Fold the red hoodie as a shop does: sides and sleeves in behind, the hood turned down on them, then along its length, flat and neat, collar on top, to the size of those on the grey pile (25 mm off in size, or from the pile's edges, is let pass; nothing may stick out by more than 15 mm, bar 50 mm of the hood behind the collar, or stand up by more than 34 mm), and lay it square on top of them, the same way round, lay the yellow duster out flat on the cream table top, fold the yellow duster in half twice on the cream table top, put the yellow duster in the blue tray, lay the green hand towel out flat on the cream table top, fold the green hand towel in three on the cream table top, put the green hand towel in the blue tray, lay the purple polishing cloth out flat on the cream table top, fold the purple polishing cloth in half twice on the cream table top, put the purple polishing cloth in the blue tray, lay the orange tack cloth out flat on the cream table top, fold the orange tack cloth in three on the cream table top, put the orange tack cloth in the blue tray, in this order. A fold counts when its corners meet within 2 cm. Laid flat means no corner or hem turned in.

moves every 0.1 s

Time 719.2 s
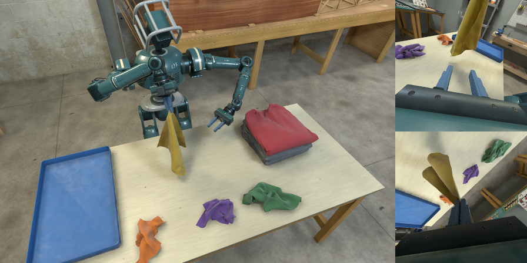C544 R472672456524587457594468488002e391656476 L521735496430528434430495571040e578691599

hold
hold
hold
hold
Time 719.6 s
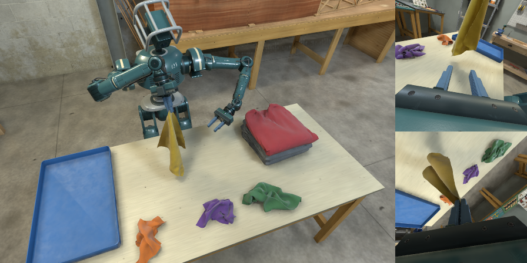C544 R472672456524587457594468488002e391656476 L521735496430528434430495571040e578691599

hold
hold
hold
hold
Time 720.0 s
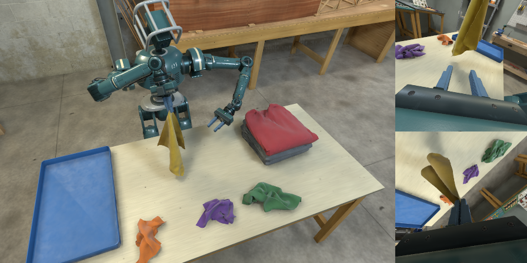C544 R472672456524587457594468488002e391656476 L521735496430528434430495571040e578691599

hold
hold
hold
hold
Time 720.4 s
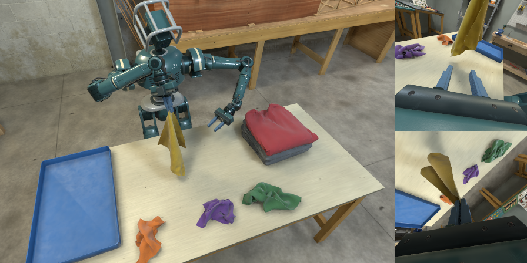C544 R472672456524587457594468488002e391656476 L521735496430528434430495571040e578691599

hold
hold
hold
hold
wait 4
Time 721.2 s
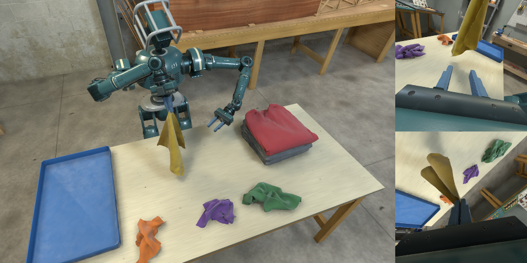C544 R472672456524587457594468488002e391656476 L521735496430528434430495571040e578692599

hold
hold
hold
hold
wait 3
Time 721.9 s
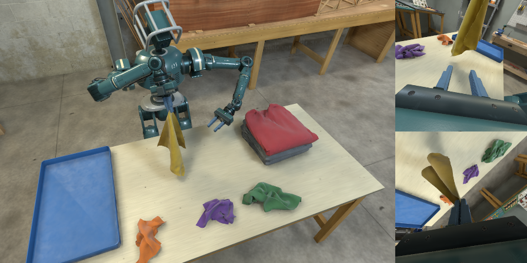C544 R472672456524587457594468488002e391656476 L521735496430528434430495571040e578692599

hold
hold
hold
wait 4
L495496484500507500505
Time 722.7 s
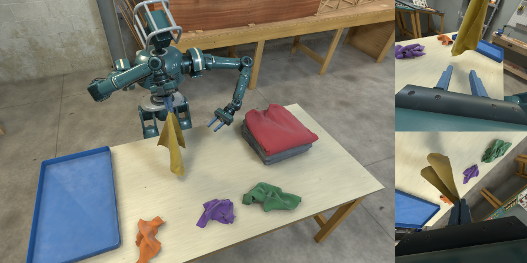C544 R472672456524587457594468488002e391656476 L521735496430528434430495571040e578692599

L489493469499515499500
L487492463499518498500
L487492463499518498497e495507445
Re498497501 L488491464499517498500
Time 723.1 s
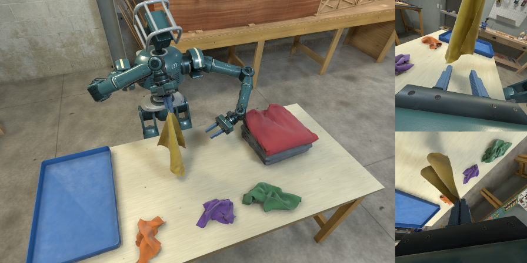C544 R472672456524587457594468488002e391657476 L516732479415529456453498588042e578697578

L488491463499517498500
L488491464499517498500
L487493469499516498500
L477500482500516499500
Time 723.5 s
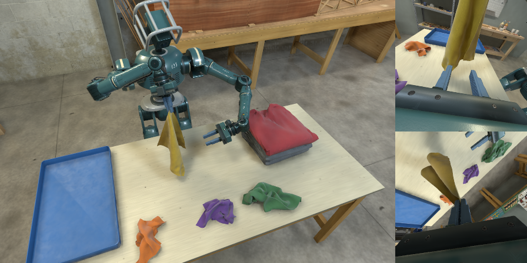C544 R472672456524587457594468488002e390656476 L510728464407531479478500598042e569698552

L466508495500517500500
L462513502500516500500
L465512503500515500500
L479507502500509500500
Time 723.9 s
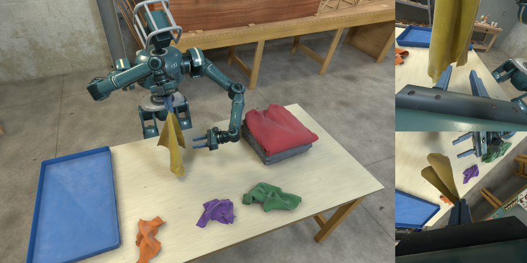C544 R472672456524587457594468488002e390656476 L494733465405530502502499600042e558701537

L494502500
L500500500
hold
hold
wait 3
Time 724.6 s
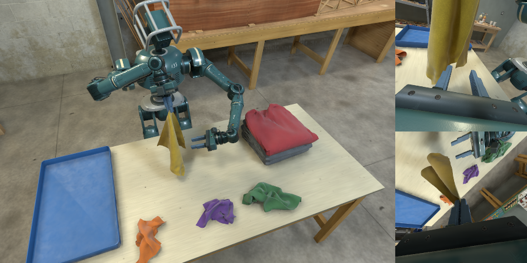C544 R472672456524587457594468488002e390656476 L494733465405531502502499600042e557701536

hold
L498501500
L487505499
L474510497499501499500
L468512497
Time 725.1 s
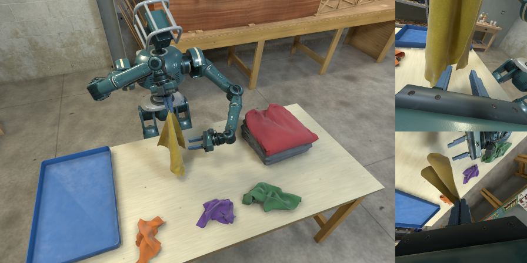C544 R472672456524587457594468488002e390656476 L488735464405531502503500600042e555703535

L470511498e489504491
L482506499
L494501499
hold
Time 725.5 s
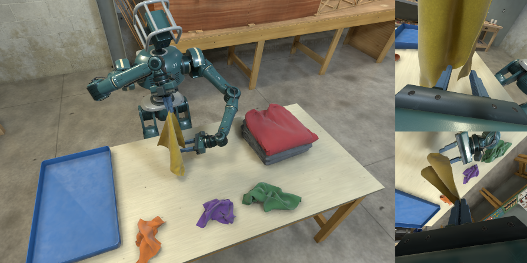C544 R472672456524587457594468488002e390656476 L479738463405531503503500600042e551704532

L501500500500500500478
hold
hold
hold
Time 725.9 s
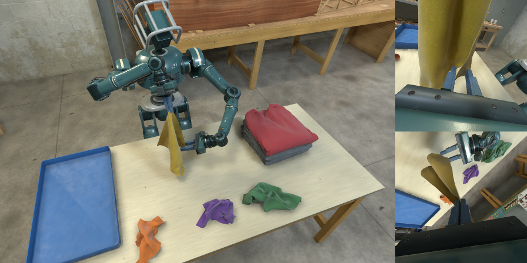C544 R472672456524587457594468488002e390656476 L480738463405531503503500600020e551704532

hold
hold
L500500500500500500490
L500500500500500500490
L500500500500500500491
